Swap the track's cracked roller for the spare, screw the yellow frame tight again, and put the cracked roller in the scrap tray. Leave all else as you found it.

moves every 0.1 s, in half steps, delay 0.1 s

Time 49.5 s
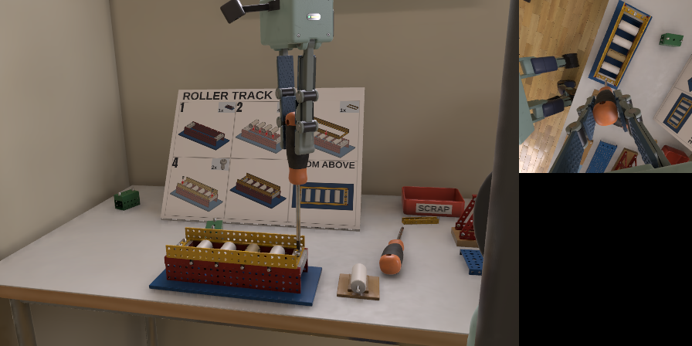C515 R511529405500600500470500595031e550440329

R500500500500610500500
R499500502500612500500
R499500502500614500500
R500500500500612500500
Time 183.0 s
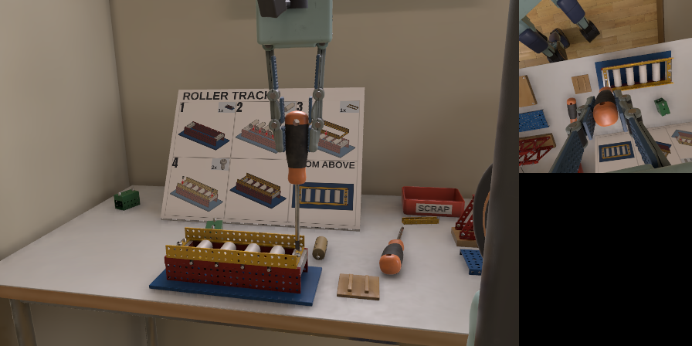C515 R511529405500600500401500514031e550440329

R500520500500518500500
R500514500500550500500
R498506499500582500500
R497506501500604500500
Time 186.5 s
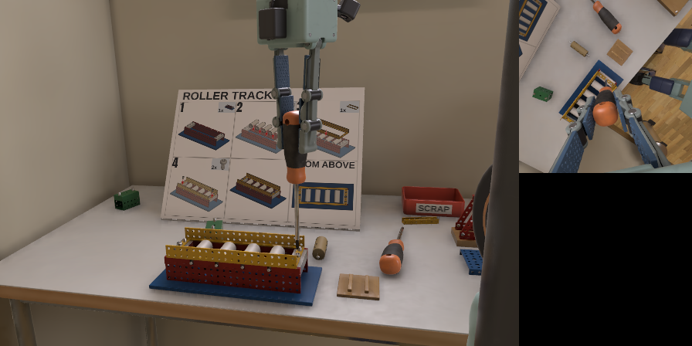C515 R511529406499600500563500422031e550440329

R500500500
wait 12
R499488497503500499500
R497474494505494498500e516498488
R486470492506470497500e517498494
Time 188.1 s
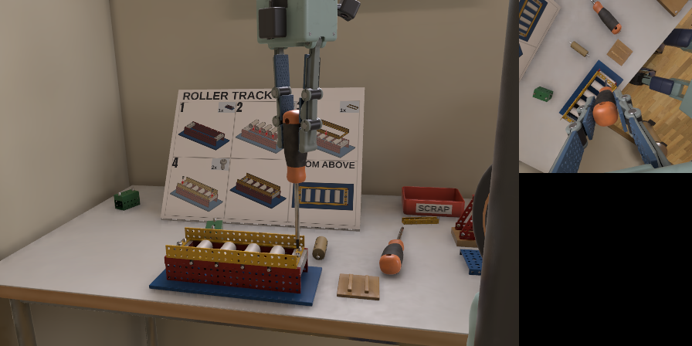C515 R511527406500600501563501422031e550440328

R471468495506438497500
R460468498505406496500
R451474502503382495500
R450486504501376494500
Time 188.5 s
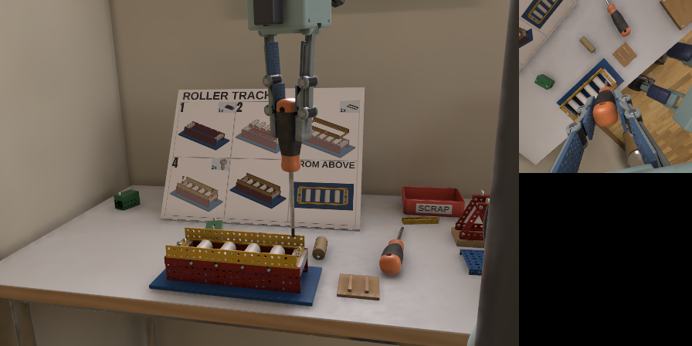C515 R508524405500600504580502440031e551440328

R458498506501400494500
R466500508499410497500
R466500508499410497500
R466500508500408496500
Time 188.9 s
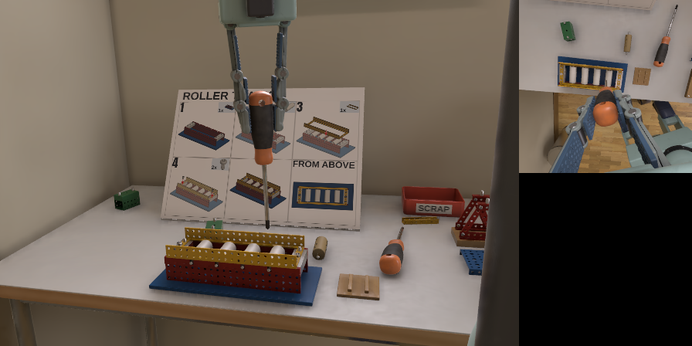C515 R498522407501600505598498520031e545441331

R464500507500408496500
R465500506497408496500
R464500507497408496500
R466500508500408496500
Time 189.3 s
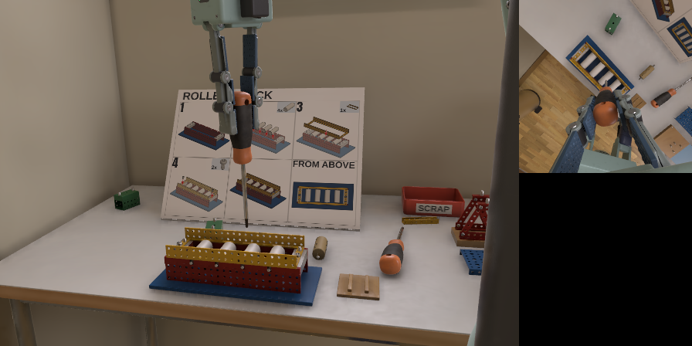C515 R489522409501600504554496584031e537442335

R466500508500408496500e472508510
R466500508499408497500
R464500507499408497500
R467500509500408496500
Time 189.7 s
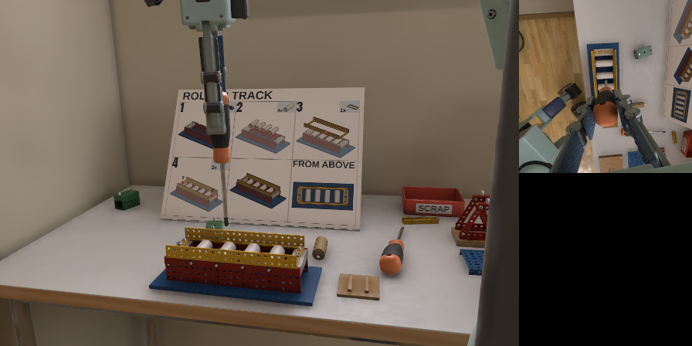C515 R481522411501600505487495599031e532444337

R466500508500408496500
R465500510500408496500
R465500510500406496500
R465500510497408496500
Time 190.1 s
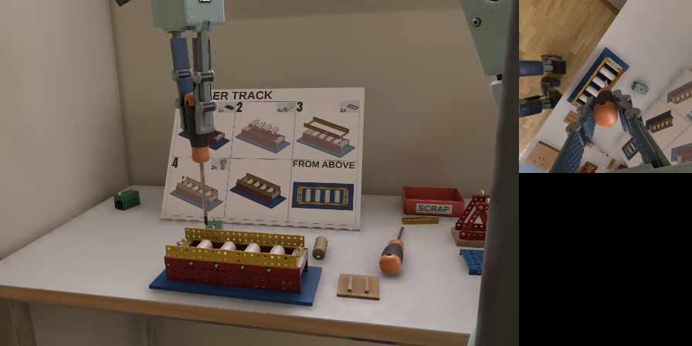C515 R474522413502600505431497573031e528446341

R465502510497408496500
R466508511496412498500e474516522
R470512513496420498500e476516523
R483518514496448500500e482514524
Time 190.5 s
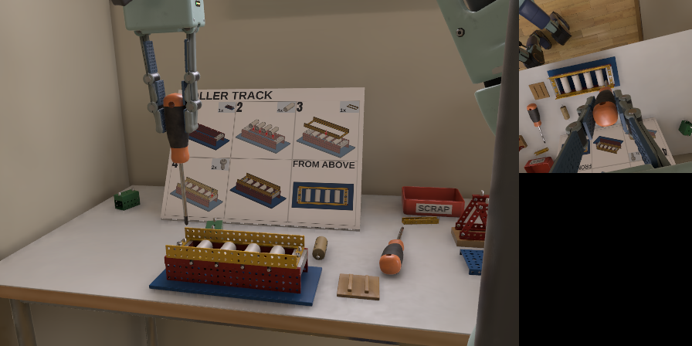C515 R467523415501600504401501512031e523449346

R497524514492478502500
R501516507
hold
hold
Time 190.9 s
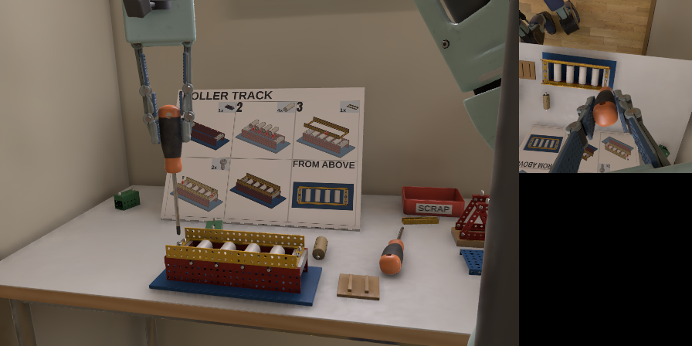C515 R465527418500600500401500487031e520451350

R500498500
hold
R500504500500498500500
R501510498
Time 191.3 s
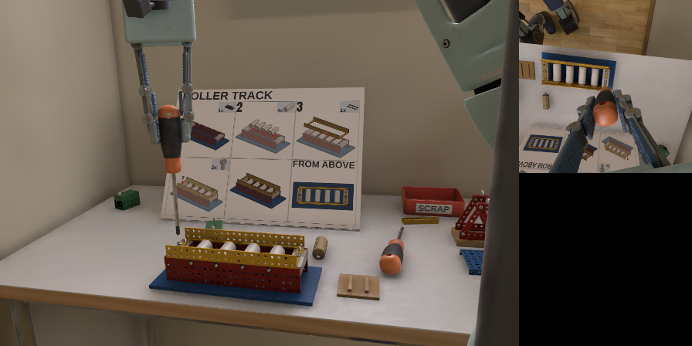C515 R465527418500600500401500487031e520451350

R501512498
R498510499
R500510500
R500510500
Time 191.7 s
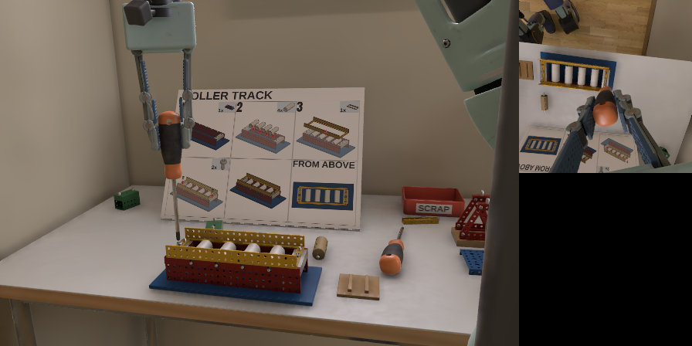C515 R464530417500600500401500486031e520451350

R500510500
R500500500
hold
hold
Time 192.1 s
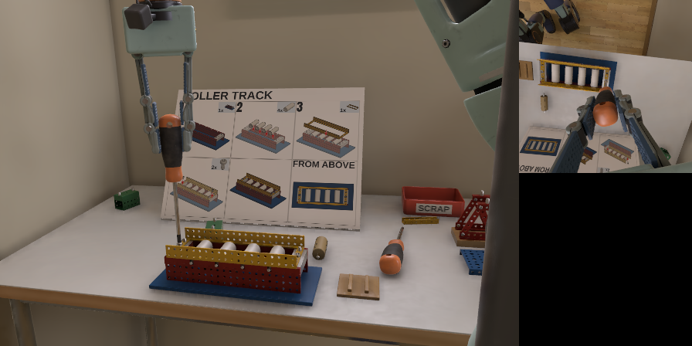C515 R465530417500600500401500486031e520451350

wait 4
R498504499
R498508499500508500500
R498510499500548500500
R497510501500592500500
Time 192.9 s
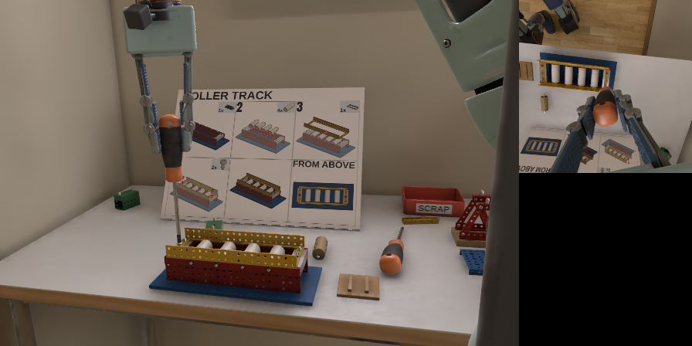C515 R465530417500600500401500489031e520451350

R497510501500610500500
R497510501500612500500
R497510501500614500500e482504488
R497510501500614500500
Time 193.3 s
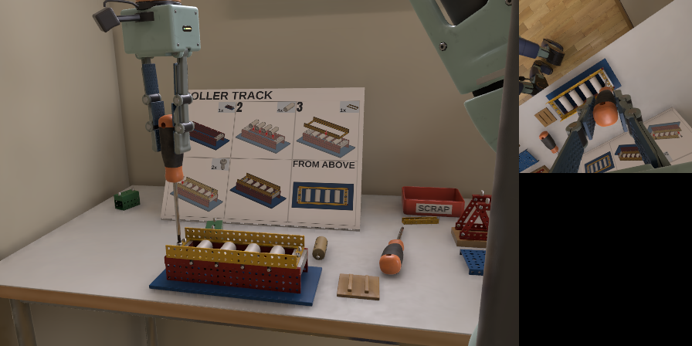C515 R465530417500600500427500569031e517452348

R497510501501616498500
R497510501500614500500
R499510502500614500500
R497510501501616498500
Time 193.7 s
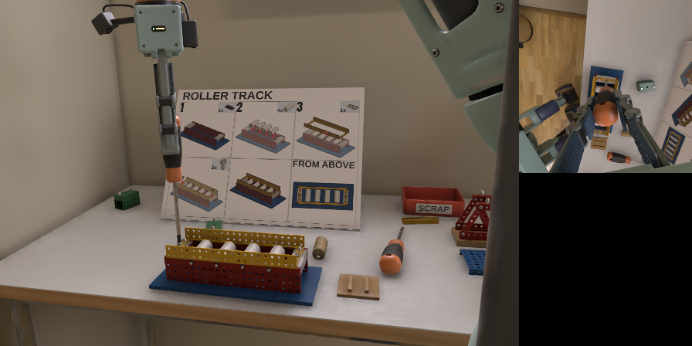C515 R464530417500600499494501600031e515453347

R497510501501616498500e477508483
R499508502500614500500
R499508502500614500500
R499508502501614498500
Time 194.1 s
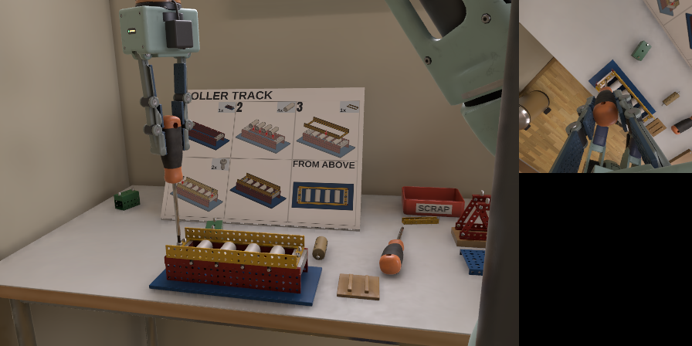C515 R464531418500600499580501561031e510454344

R500508500501614498500
R500506500503612499500e477508480
R502506501500614500500
R500506500501616498500
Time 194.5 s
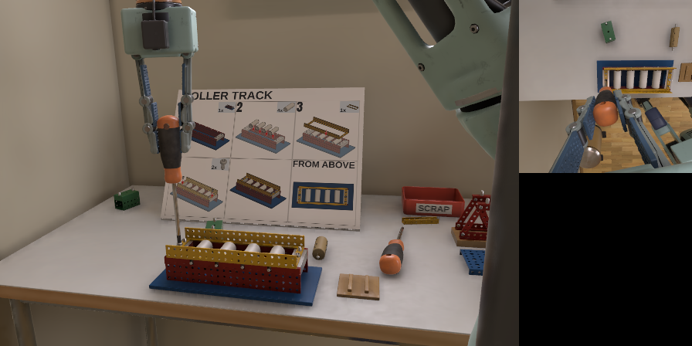C515 R464531418500600500598500478031e506456341

R500506500501614498500
R500506500501612498500e471516482
R500506500500614500500
R498504499501608498500
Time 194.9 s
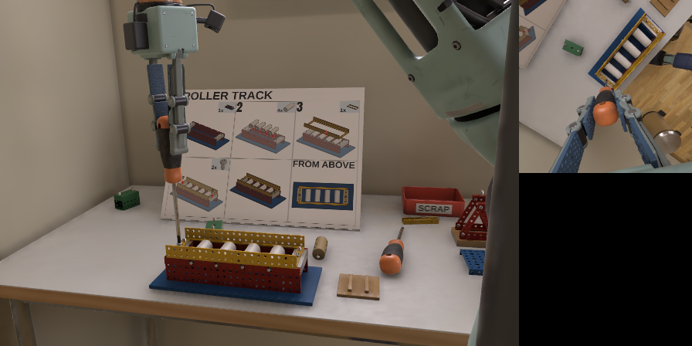C515 R465531418500600500556500417031e502458338

R498494499501566498500
R498484499500514500500
R500484500502456501500
R500494500500410500500
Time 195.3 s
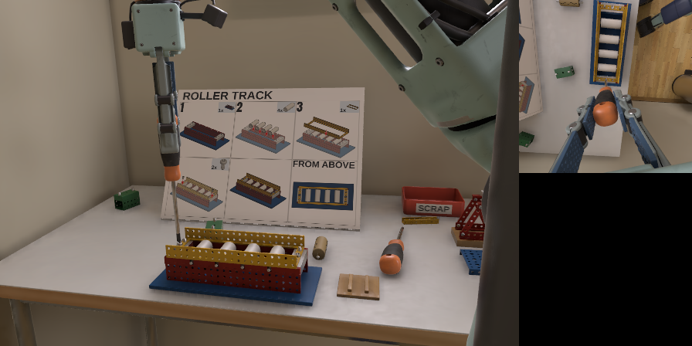C515 R464530418500600500511500401031e499460337

R500500500500392500500e521488512
R499500502499390502500
R500500500499388502500
R500500500500386500500
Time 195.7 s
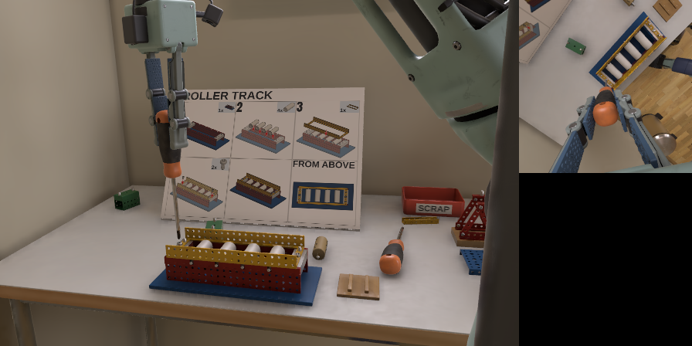C515 R464529418500600500576500435031e504457339

R498500499500388500500
R498500499500390500500e512494511
R500500500500388500500
R499500497500386500500
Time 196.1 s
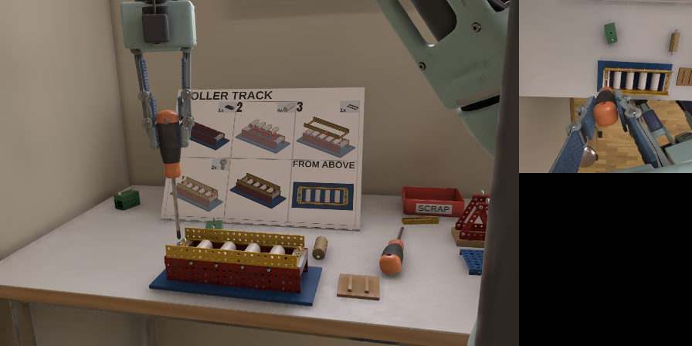C515 R464529418500600500599500516031e509455342

R501498498500390500500
R500498500498386499500
R500500500498388499500e510498510
R501500498499388502500
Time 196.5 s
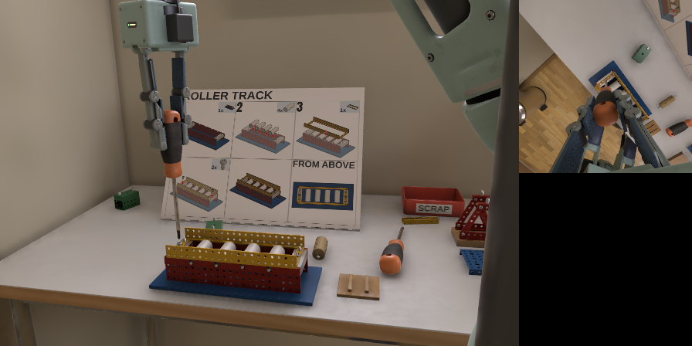C515 R464529418500600500551500586031e513453345

R501500498499386502500
R501500498500388500500
R500500500500388500500
R501498498500388500500e510498508
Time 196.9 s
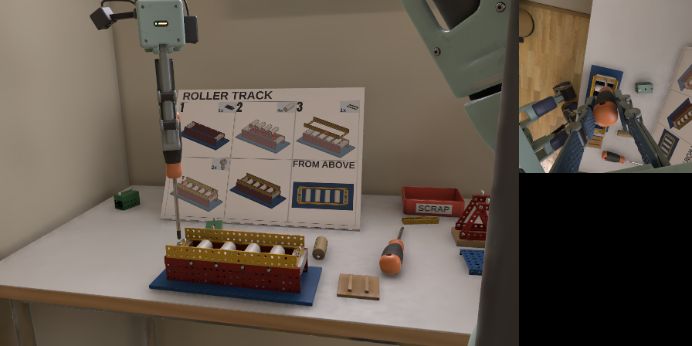C515 R464529417500600500467500595031e516452347

R500500500499388502500
R500500500499388502500
R502500501500388500500
R502500501500394500500
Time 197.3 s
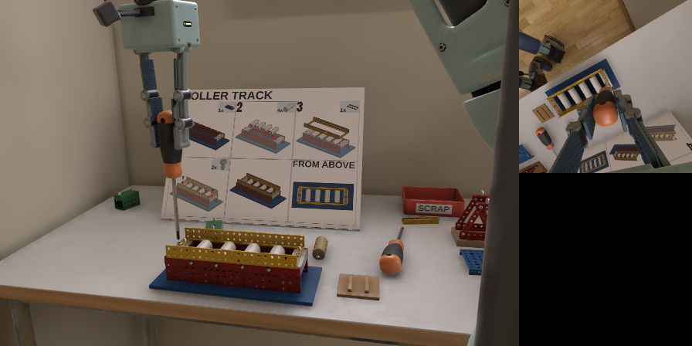C515 R464529417500600500404500527031e520452350

R500500500500436500500
R502498501500478500500
hold
hold
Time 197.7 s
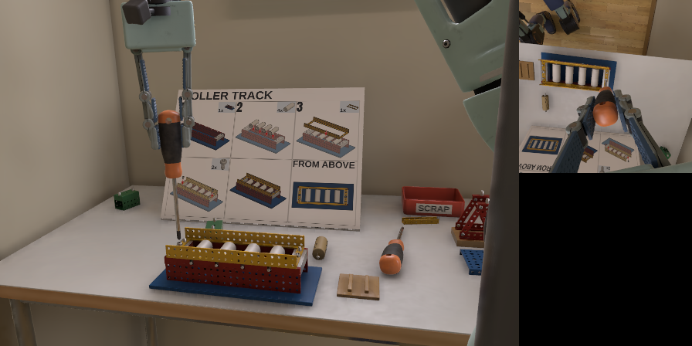C515 R465529417501600500401501487031e521452351

R498512499499500502500
R499522497499508502500e494500494
R501516498500548500500
R499508497500590500500
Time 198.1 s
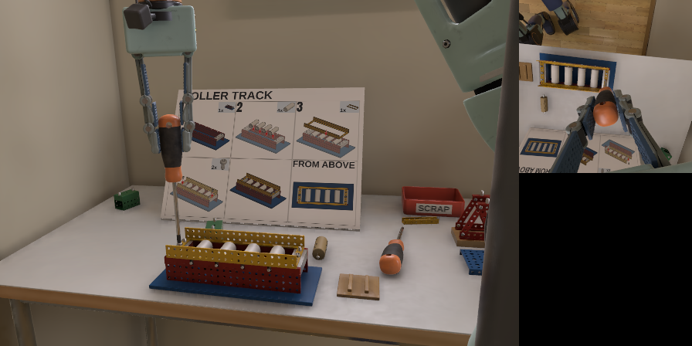C515 R465531417500600500401500489031e520451350

R498508499498610499500
R497508501498614499500
R497508501498616499500
R498508499500614500500e480504487
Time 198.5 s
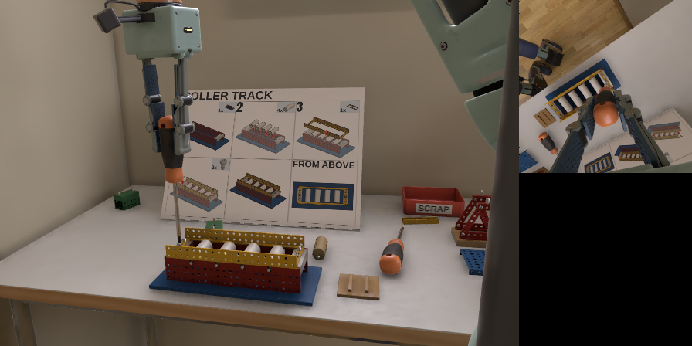C515 R464531417500600500421500561031e518452349

R498508499500614500500
R496508500498614499500
R497508501498614499500
R497508501500612500500
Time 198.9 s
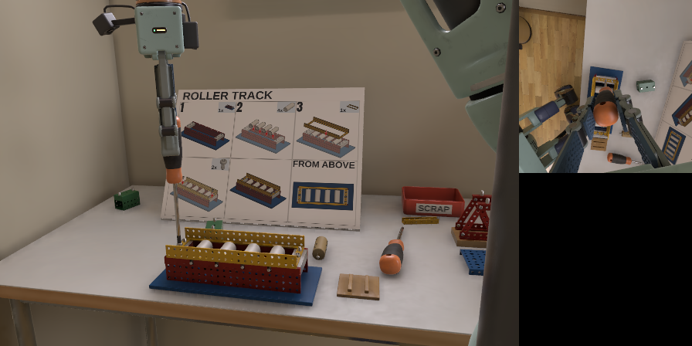C515 R464531417500600500496500600031e515453346

R500508500500616500500e480506487
R499508502500616500500
R497508501500614500500
R498508499500614500500
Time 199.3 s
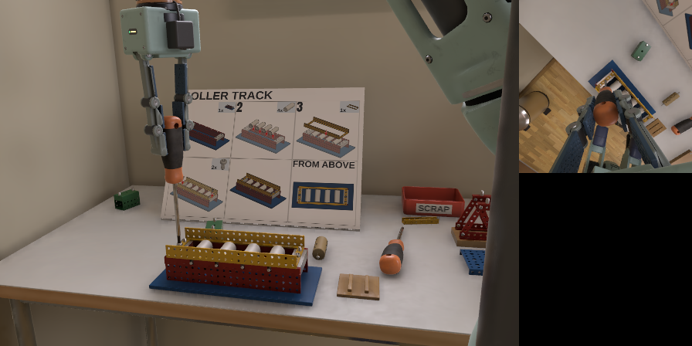C515 R464531418500600500573500568031e511454344

R500508500500614500500
R500506500500616500500e476510485
R499506502500614500500
R498506499500612500500
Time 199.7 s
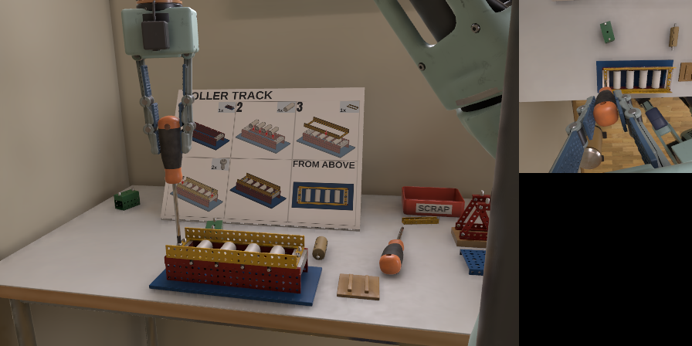C515 R465531418500600500599500488031e507455341

R498506499500614500500e475512484
R498506499500614500500
R498506499500614500500
R500504500502606501500e473518483
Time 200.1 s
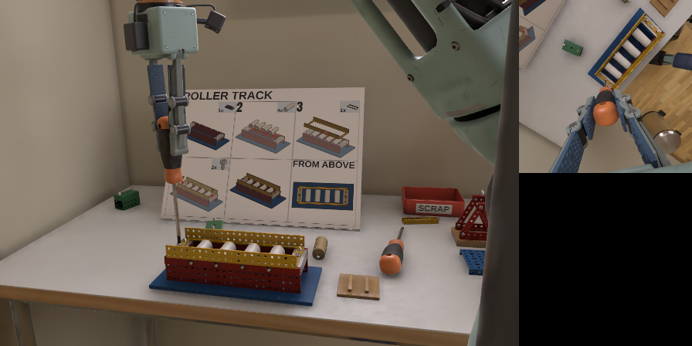C515 R465531418500600500547500412031e501459338

R498494499500568500500
R497484501501516498500
R500486500502456501500
R500494500499410502500
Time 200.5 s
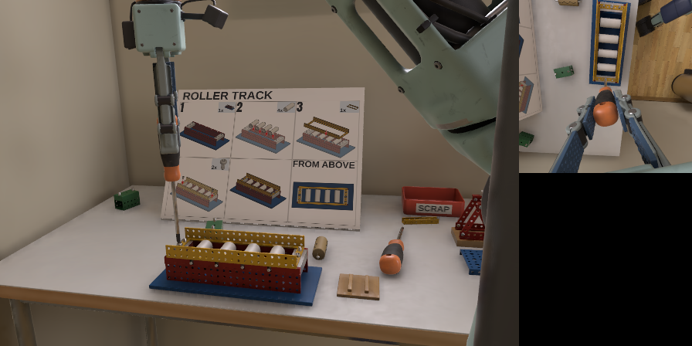C515 R464530418500600500510500401031e498460336

R500498500500392500500
R499500502500388500500
R500500500500388500500e520488513
R499500502499388502500
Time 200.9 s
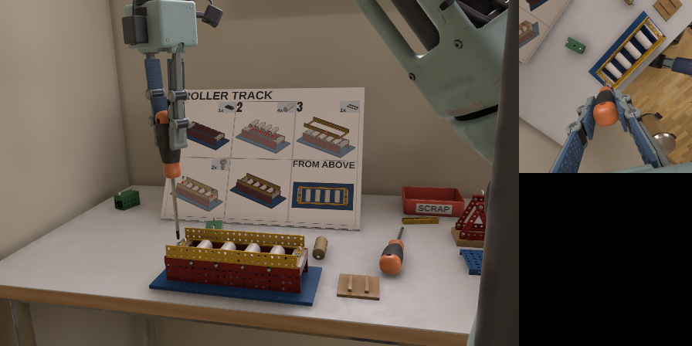C515 R464529418500600500577500436031e504457339

R498500499500388500500
R500498500500388500500
R501500498500388500500e516494509
R500500500499386502500
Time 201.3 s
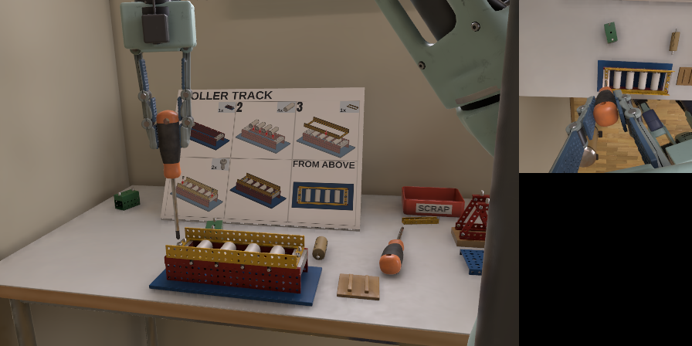C515 R464529418500600500596500527031e510454343

R499500497499388502500
R500500500500388500500
R501500498500388500500
R501500498500388500500e512496507
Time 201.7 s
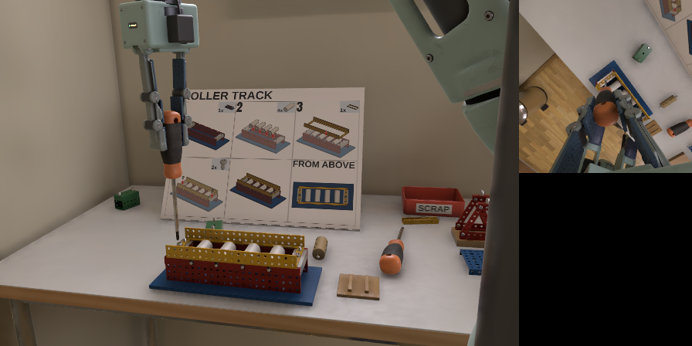C515 R464529417500600500551501586031e513453345

R501500498499388502500
R499500497499388502500
R502498501502390501500
R500498500502386501500
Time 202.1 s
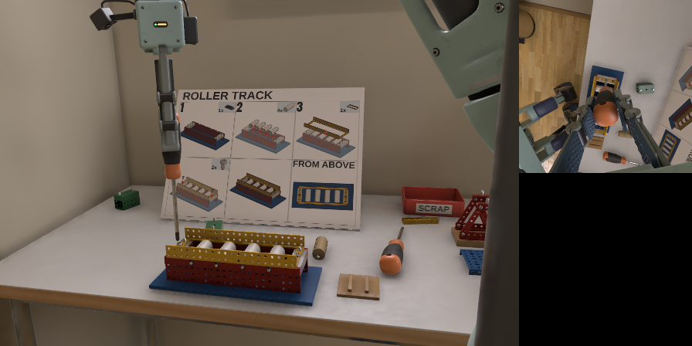C515 R464529417500600499458501591031e517452348

R500500500500386500500e508498507
R502500501500388500500
R503500499500388500500
R503500499499394502500
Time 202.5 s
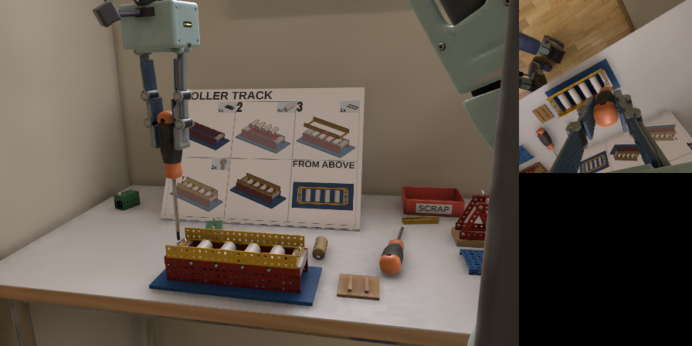C515 R464529417500600500407500537031e519451349

R500500500499436502500
R500498500500478500500
R500498500
hold
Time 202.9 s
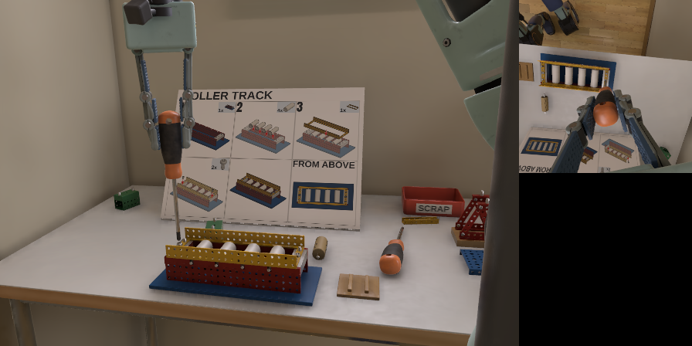C515 R465529417500600500401500487031e521451350

R500502500
R500512500
R500520500500508500500
R499514502500548500500
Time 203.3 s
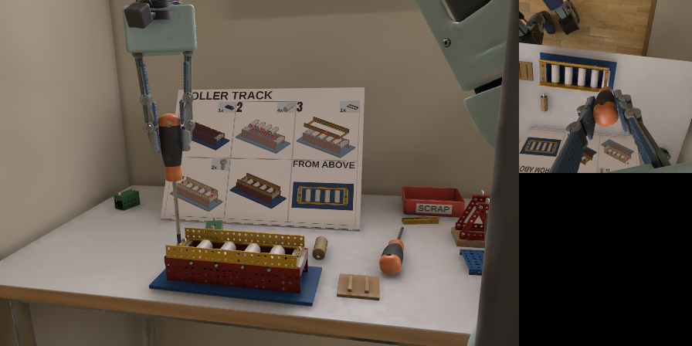C515 R465531417500600500401500488031e521451351

R500508500500592500500e485502490
R497508501500610500500e483504486
R497508501501612498500
R497508501501614498500
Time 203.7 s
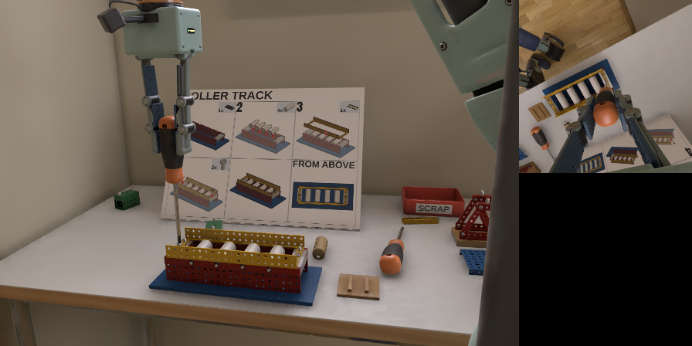C515 R465531417500600500414500552031e518452349

R499508502500616500500
R499508502500614500500
R497508501501616498500e480506487
R497508501501616498500e478506486
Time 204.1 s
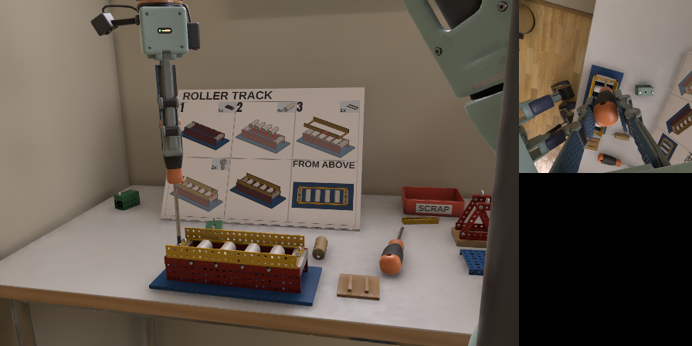C515 R464531417500600500496500600031e515453346

R499508502500612500500e482506488
R499508502500616500500e482506488
R499508502500614500500e482506488
R499508502501612498500e480506487
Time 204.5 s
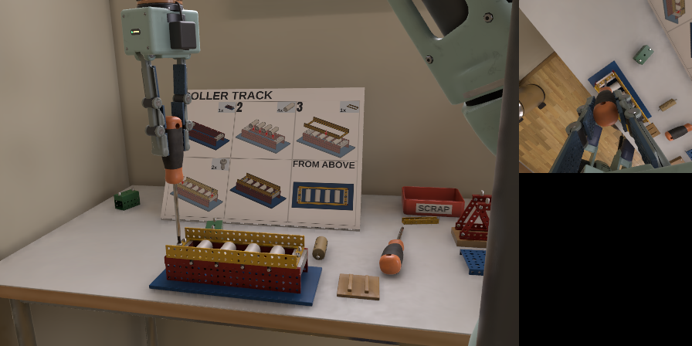C515 R464531418499600500566501575031e512454344

R499508502500612500500e480506487
R500508500500616500500
R498506499501614498500
R498506499501614498500
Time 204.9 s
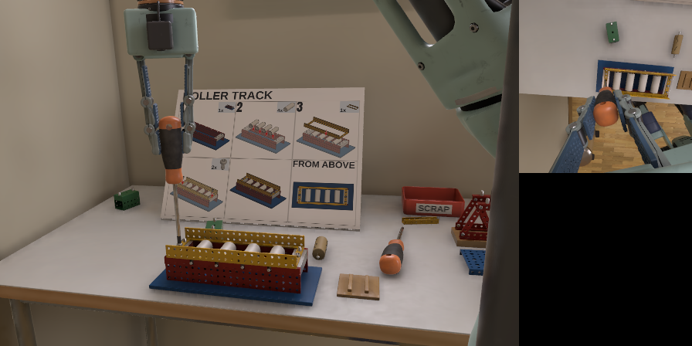C515 R465531418499600500600501499031e508455342

R500506500500612500500e475514484
R500506500500612500500
R498506499500616500500
R498506499501614498500
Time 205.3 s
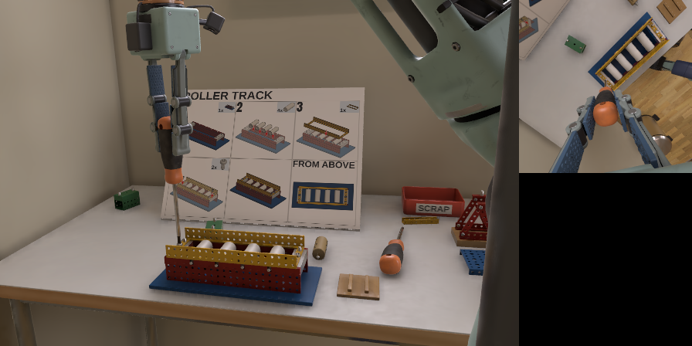C515 R465531418500600499564500423031e503458339

R498504499501606498500
R498494499500566500500
R500484500502514501500
R500484500502456501500e508494502
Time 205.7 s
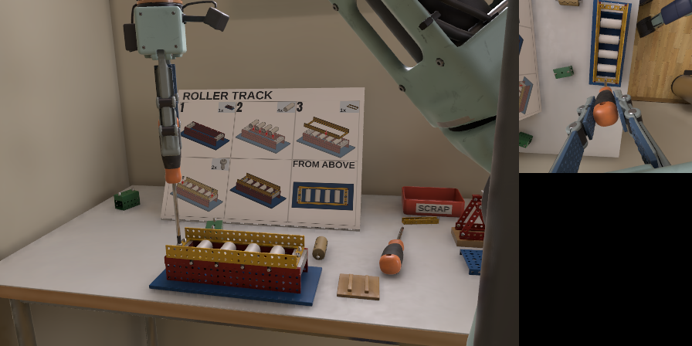C515 R465531418500600500510500400031e499460337

R497494501500410500500e516490509
R499500502500392500500
R502500501500390500500
R500500500500388500500
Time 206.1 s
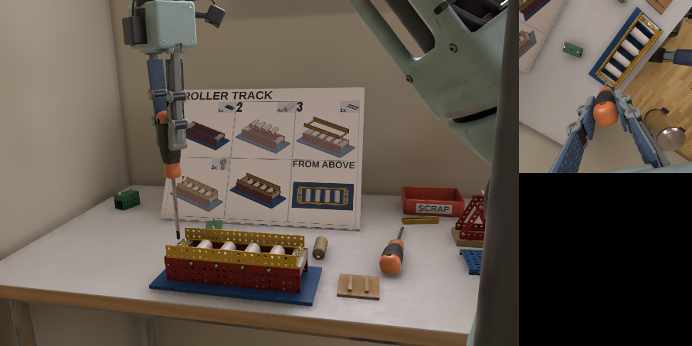C515 R465529418500600500569500427031e503458338

R497500501500386500500e518490512
R498498499499388502500
R498498499499388502500
R500500500500388500500
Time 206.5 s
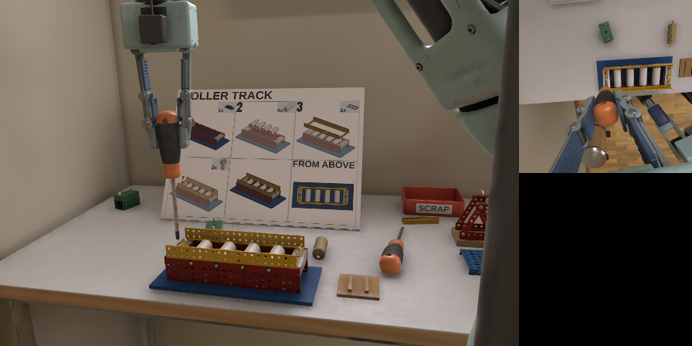C515 R464529418499600500600501505031e508455341

R500500500500386500500
R501500498500388500500e514496508
R501500498500388500500
R499500497500388500500
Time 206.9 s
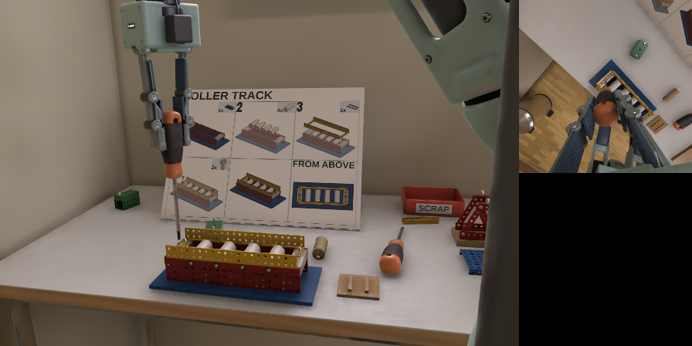C515 R464529418500600500561500579031e512453344

R500498500500386500500
R500500500499386502500
R500500500499388502500e512496507
R501500498500388500500
